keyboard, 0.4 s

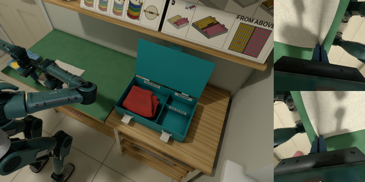R -450 882 629, 0 100 0, 45 0 89, 4. L -631 885 722, 0 100 -1, -45 -1 -90, 4. Base. Camera 1679, 1 82 58, 100 -1 0

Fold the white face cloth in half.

R> a1 s2 x1 L> a1 s2 x4
